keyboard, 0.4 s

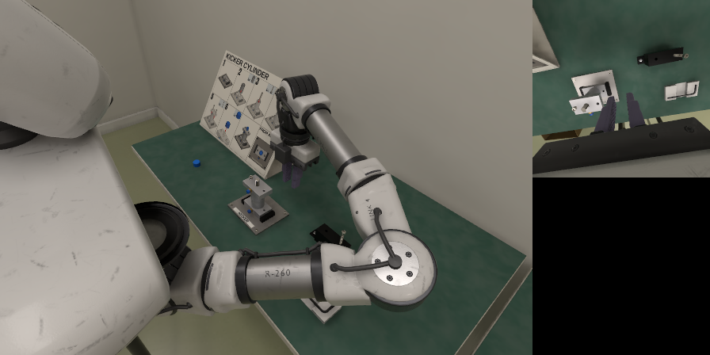R 65 498 559, 0 100 0, 65 0 -76, 20. Base. Camera 669, 1 66 75, 100 -1 0

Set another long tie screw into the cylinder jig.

> d21 f4 s16 q16
